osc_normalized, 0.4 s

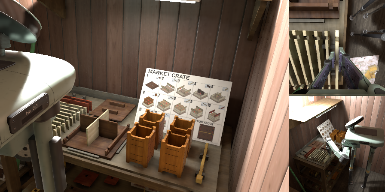R 442 123 85, 0 0 -100, -99 15 0, 8. Base. Camera -379 -470 663, 90 15 -41, 19 -98 6

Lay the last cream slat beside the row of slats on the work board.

[-0.001, 0.001, -0.011, 0.000, 0.000, 0.000, 1.00, 0.000, 0.000, 0.000]
